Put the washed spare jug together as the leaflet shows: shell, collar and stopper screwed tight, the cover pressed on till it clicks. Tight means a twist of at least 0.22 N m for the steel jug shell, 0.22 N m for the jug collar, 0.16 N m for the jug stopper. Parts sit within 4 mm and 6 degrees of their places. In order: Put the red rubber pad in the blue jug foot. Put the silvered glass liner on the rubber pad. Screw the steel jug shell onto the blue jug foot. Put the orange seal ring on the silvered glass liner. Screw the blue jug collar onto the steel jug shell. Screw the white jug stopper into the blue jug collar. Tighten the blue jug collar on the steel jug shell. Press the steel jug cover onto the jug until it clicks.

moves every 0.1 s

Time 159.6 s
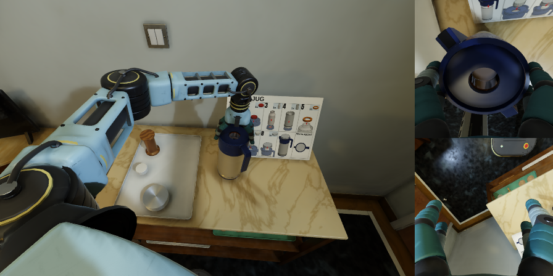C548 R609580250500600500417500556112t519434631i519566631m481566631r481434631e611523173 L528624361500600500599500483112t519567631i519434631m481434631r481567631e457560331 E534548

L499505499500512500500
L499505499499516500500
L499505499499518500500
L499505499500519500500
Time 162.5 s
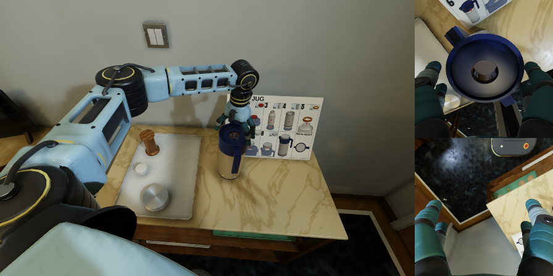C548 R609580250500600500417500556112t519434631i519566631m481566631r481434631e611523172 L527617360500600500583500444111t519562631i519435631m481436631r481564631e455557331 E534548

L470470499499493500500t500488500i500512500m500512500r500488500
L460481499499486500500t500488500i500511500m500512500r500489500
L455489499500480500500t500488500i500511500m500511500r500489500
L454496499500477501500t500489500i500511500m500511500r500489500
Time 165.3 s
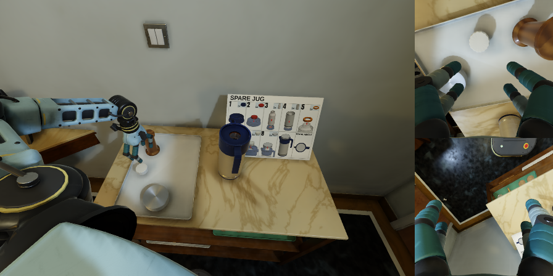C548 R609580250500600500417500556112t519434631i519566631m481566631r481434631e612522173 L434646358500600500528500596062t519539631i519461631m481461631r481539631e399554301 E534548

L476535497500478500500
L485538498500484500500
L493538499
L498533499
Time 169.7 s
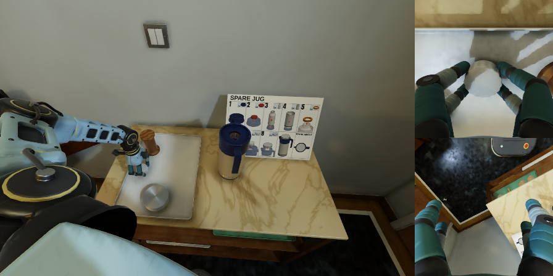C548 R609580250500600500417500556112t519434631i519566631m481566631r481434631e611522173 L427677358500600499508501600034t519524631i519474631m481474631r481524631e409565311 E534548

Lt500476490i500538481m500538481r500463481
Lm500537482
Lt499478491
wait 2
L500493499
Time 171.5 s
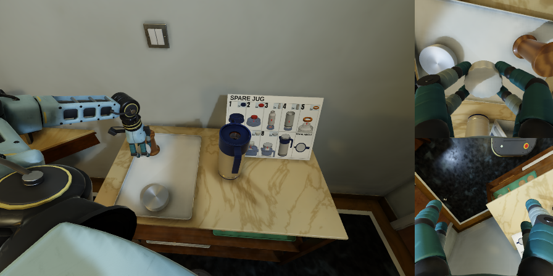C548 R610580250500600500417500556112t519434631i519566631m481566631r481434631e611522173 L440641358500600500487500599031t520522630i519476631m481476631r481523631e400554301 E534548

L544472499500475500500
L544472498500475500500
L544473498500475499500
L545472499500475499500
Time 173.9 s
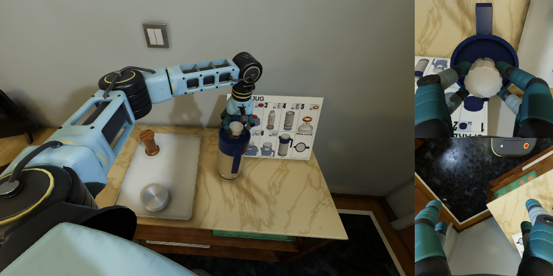C548 R609580249500600500417500556112t519434631i519566631m481566631r481434631e611523172 L527615361500600500400500499031t520522630i519476631m481476631r481523631e457560331 E534548

Li501537481m501536482r502464482
Li502537481m502536482r502464482
Li502537481m502536482r502464482
Li502537481m502536482r502464482
Li502537481m502536482r502464482
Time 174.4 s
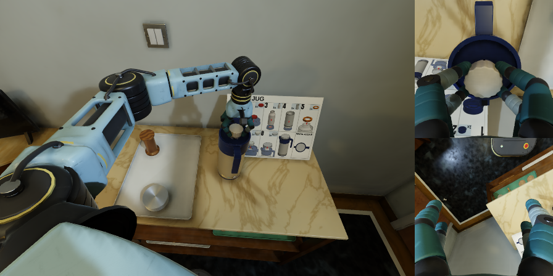C548 R609580250500600500417500556112t519434631i519566631m481566631r481434631e611523172 L527617361500600500400500499031t520522630i519476631m481476631r481523631e457561331 E534548

Li502537481m502536482r502464482
Li502537481m502536482r502464482
L498499500i502537481m502536482r502464482
Li502537481m502536482r502464482
Li502537481m502536482r502464482
L498500499i502537481m502536482r502464482
Li502537481m502536482r502464482
Li502537481m502536482r502464482
Lt498479492i502537481m502536482r502464482
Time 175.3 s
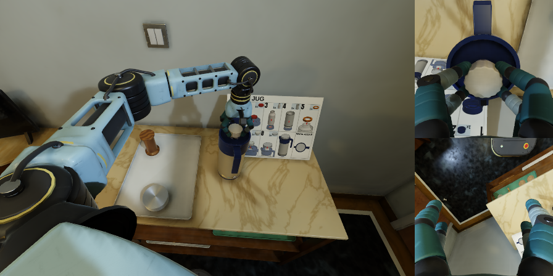C548 R609580250500600500417500556112t519434631i519566631m481566631r481434631e611523172 L527617361500600500400500499031t520522630i519476631m481476631r481523631e456561331 E534548

Li502537481m502536482r502464482
L499500499i502537481m502536482r502464482
L500502499i502537481m502537481r502464482
L500503499i502537481m502537481r502464482
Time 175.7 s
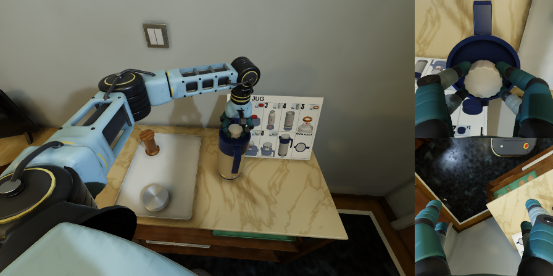C548 R609580250500600500417500556112t519434631i519566631m481566631r481434631e611523172 L527617361500600500400500499031t519523630i519476631m481475631r481523631e456561331 E534548

L499504499i502537481m502536482r502464482
L499504499i502537481m502536482r502464482
L499504499i502537481m502536482r502464482
L499503499i502537481m502537481r502464482
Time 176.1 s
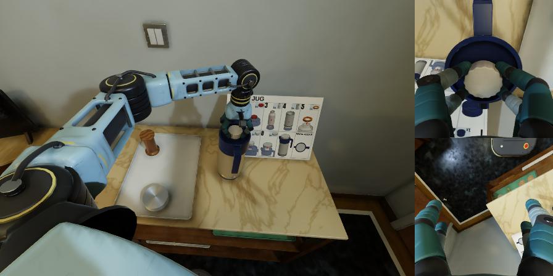C548 R609580250500600500417500556112t519434631i519566631m481566631r481434631e611523172 L527619361500600500400500499031t519523630i519476631m481475631r481523631e456562331 E534548

L499502499i502537481m502537481r502464482
Li502537481m502536481r502464482
Li502536481m502536482r502464482
Li502536481m502536482r502464482
Li502536481m502536482r502464482
Li502536481m502536482r502464482
Li502536481m502536482r502464482
L499501499i502536481m502536482r502464482
Li502536481m502536482r502464482
L498502499i502536481m502536482r502464482
L499503499i502536481m502536482r502464482
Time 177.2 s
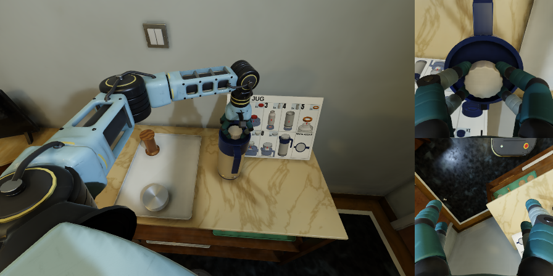C548 R609580250500600500417500556112t519434631i519566631m481566631r481434631e611523173 L527619361501600500400501499031t519523630i519476631m481476630r481523631e456562331 E534548

Li502536481m502536482r502464482
Li502536481m502536482r502464482
Li502536481m502536481r502464482
Li502536481m502536481r502464482
Li502536481m502536482r502464482
Li502536481m502536482r502464482
L498503500500504500500i502536482m502536482r502464482
L498503500500511500500i502536481m502536482r502464482
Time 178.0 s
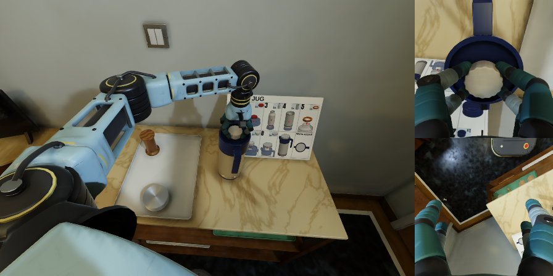C548 R609580250500600500417500556112t519434631i519566631m481566631r481434631e611523173 L527619361501600500400501501031t519523630i519476631m481476630r481523631e456562331 E534548

L498503499500521501500i502536481m502536482r502464482
L499503499500532501500i502536481m502536482r502464482
L499503500500540501500i502536481m502536482r502464482
L499503500500544500500i502536482m502536482r502464482
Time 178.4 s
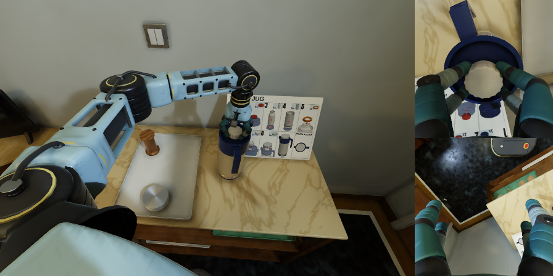C548 R609580250500600500417500556112t519434631i519566631m481566631r481434631e611523173 L527619361500600500407500536031t519523630i519476630m481476630r481523631e457562331 E534548

L498504500500545500500i502536482m502536482r502464482
L498504499500545500500i502536482m502536482r502464482e502497501
L498504499500545501500i502536481m502536482r502464482
L498504499500545501500i502536481m502536482r502464482
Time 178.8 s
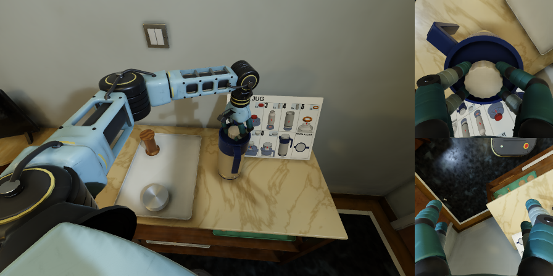C548 R609580250500600500417500556112t519434631i519566631m481566631r481434631e611522173 L527619361501600500437500578031t519523630i519476630m481476630r481523631e456561331 E534548

L498504499500546501500i502536482m502536482r502464482
L498503499500546500500i502536482m502536482r502464482
L498503499500546500500i502536482m502536482r502464482
L498503499500545500500i502536482m502536482r502464482
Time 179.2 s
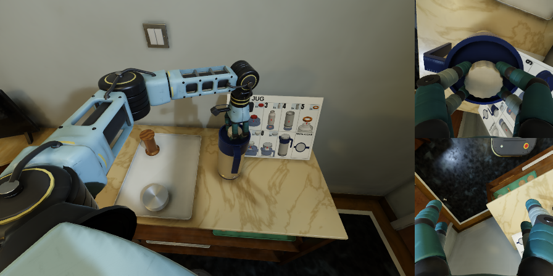C548 R609580250500600500417500556112t519434631i519566631m481566631r481434631e611522173 L527619361501600500485500599031t519523630i519476630m481476630r481524631e456560331 E534548

L498503499500545500500i502536482m502536482r502464482
L498503499500545501500i502536482m502536482r502464482
L498503499500546500500i502536482m502536482r502464482
L498503499501546500500i502536481m502536482r502464482
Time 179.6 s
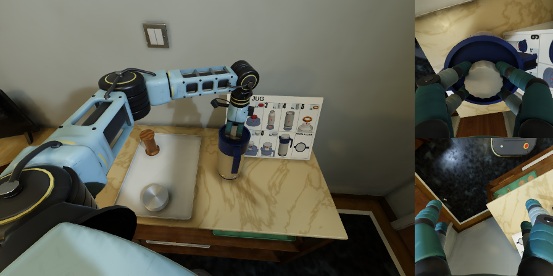C548 R609580250500600500417500556112t519434631i519566631m481566631r481434631e611523173 L527619361500600499536500593031t519523630i519476630m481476630r481524631e456560331 E534548

L498503499500546500500i502536481m502536482r502464482
L499503499500545500500i502536482m502536482r502464482
L499503500500545500500i502536482m502536482r502464482
L499503500501545500500i502536482m502536482r503464482
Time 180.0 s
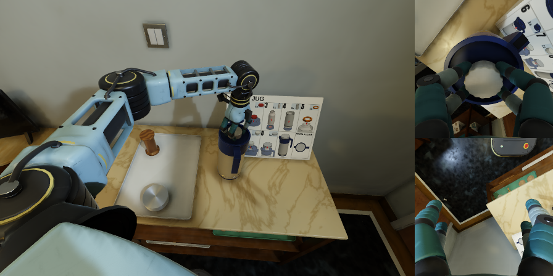C548 R609580250500600500417500556112t519434631i519566631m481566631r481434631e611523173 L527620361500600499578500563031t519523630i519476630m481476630r481523631e456560331 E534548

L498503499501546500500i502536481m502536482r503464482
L498503499500546500500i502536481m502536482r503464482
L498503499500546500500i502536481m503536482r503464482
L498503500500545500500i503536482m503536482r503464482
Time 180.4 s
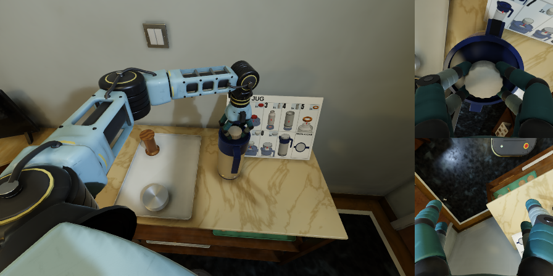C548 R609580250500600500417500556112t519434631i519566631m481566631r481434631e611523173 L527620361500600500599500515031t519523630i519476630m481476630r481523631e456560331 E534548

L498503500500545500500i503536482m503536482r503464482
L498503499500545500500i503536482m503536482r503464482
L498503499500546500500i503536481m503536482r503464482
L498503499500546500500i503536481m503536482r503464482
